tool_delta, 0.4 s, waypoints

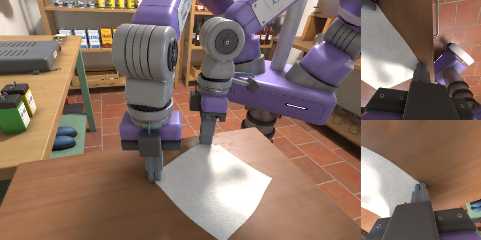R -30 300 280, 4 100 0, -100 4 -2, 1. L 78 301 392, 0 100 -4, -2 4 100, 0. Camera 1137, 3 54 84, 100 -6 0

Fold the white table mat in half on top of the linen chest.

R501497477500500500499 L500497477500500500499
